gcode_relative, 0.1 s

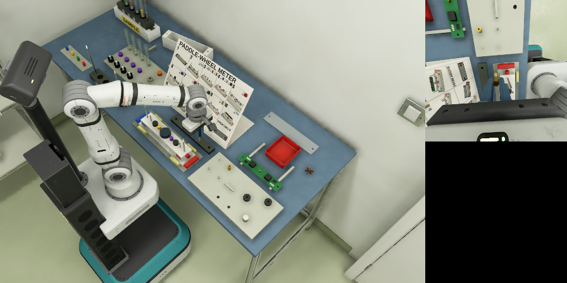R 344 -172 146, 0 -1 -100, -100 0 0, 12. Base. Camera -207 -819 1356, 39 40 -83, 72 -69 0

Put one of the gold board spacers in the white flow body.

G91 G1 X-10.0 Y17.1 Z-2.2 A0.0 B0.0 C0.0 S9.5
